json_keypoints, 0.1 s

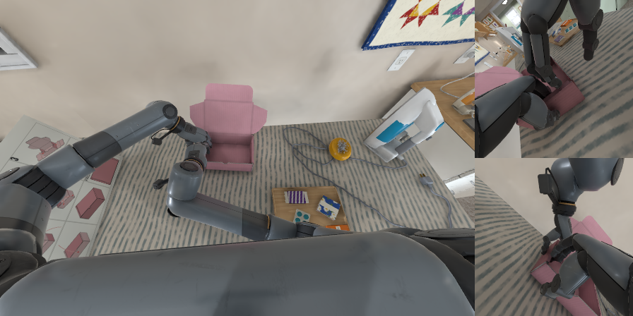R 439 109 998, 21 -8 -98, 98 2 20, 60, tips 17 9 124, 27 85 125, 6 85 125, -16 85 121. L 525 118 947, 0 0 -100, 14 99 0, 4, tips 17 -41 121, 25 -61 124, 6 -61 123, -14 -62 120. Base. Head -5 59. Camera 118 -5 1552, 51 -4 -86, -8 -100 0
{"right": {"points": [414.7, 118.6, 1115.2, 400.2, 108.0, 990.0, 478.4, 109.5, 1006.3], "thumb": [16.8, 8.7, 123.5], "index": [27.1, 85.2, 124.5], "middle": [5.6, 85.0, 124.5], "ring": [-16.0, 85.0, 121.4]}, "left": {"points": [524.6, 117.7, 1066.7, 526.5, 129.2, 946.7, 523.1, 105.9, 946.7], "thumb": [16.7, -41.1, 120.7], "index": [24.8, -60.9, 124.1], "middle": [5.6, -61.5, 123.0], "ring": [-13.9, -61.5, 120.1]}, "base": [0.0, 0.0, 0.000], "head": [-0.079, 1.032]}

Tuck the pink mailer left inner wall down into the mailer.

{"right": {"points": [414.6, 118.1, 1115.2, 400.2, 107.6, 990.0, 478.3, 109.1, 1006.3], "thumb": [16.9, 8.7, 124.0], "index": [27.2, 85.3, 124.5], "middle": [5.6, 84.6, 124.2], "ring": [-16.1, 85.2, 121.4]}, "left": {"points": [523.3, 116.1, 1067.7, 525.1, 125.9, 947.7, 522.2, 106.1, 947.7], "thumb": [21.2, -63.0, 109.6], "index": [23.8, -42.9, 116.9], "middle": [5.6, -54.9, 120.3], "ring": [-13.9, -59.1, 119.2]}, "base": [0.1, 0.0, 0.000], "head": [-0.077, 1.031]}
